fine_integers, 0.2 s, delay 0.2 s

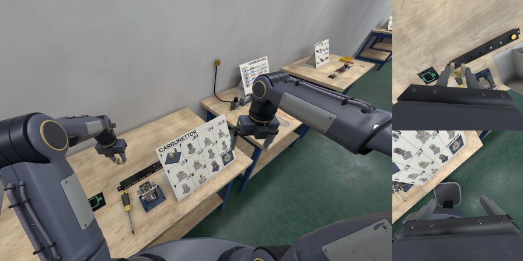R 391 -214 369, 0 0 -100, 0 -100 0, 110. L 507 337 171, 1 0 -100, 0 -100 0, 37. Base. Camera 55 -5 772, 72 -4 -69, -6 -100 0
39109,-21382,36906,-31415,22,28,11000,50665,33700,17135,31414,27,97,3672,0,0,0

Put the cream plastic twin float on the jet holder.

39114,-21396,36901,-31411,23,6,11000,48272,30749,18479,31062,4645,15,3288,0,0,4
